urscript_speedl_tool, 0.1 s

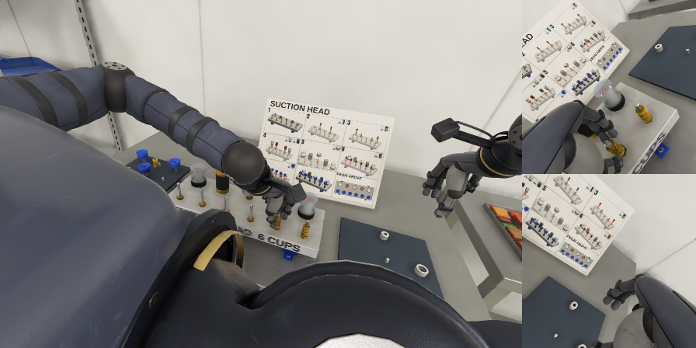R 384 282 371, 0 100 0, 33 0 95, 52, tips 15 13 124, 24 80 126, 6 80 126, -10 40 66, -21 39 60. L 74 402 417, 5 100 -1, -63 2 -78, 24, tips 15 -28 124, 24 -66 126, 6 -66 125, -10 -41 61, -22 -40 55. Base. Camera 489, 5 55 83, 100 -8 0

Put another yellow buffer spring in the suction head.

speedl(in_tool([0.000, 0.000, 0.000, 0.00, 0.00, 0.00]), a=5) # right
rq_move(117) # right
set_thumb([0.000, 0.000, 0.000]) # right
set_index([0.000, 0.000, 0.000]) # right
set_middle([0.000, 0.000, 0.000]) # right
set_ring([0.000, 0.000, 0.000]) # right
set_little([0.000, 0.000, 0.000]) # right
speedl(in_tool([0.000, 0.000, 0.000, 0.00, 0.00, 0.00]), a=5) # left
rq_move(190) # left
set_thumb([0.000, 0.000, 0.000]) # left
set_index([0.000, 0.000, 0.000]) # left
set_middle([0.000, 0.000, 0.000]) # left
set_ring([0.000, 0.000, 0.000]) # left
set_little([0.001, -0.001, 0.015]) # left
set_base([0.000, 0.000, 0.00])
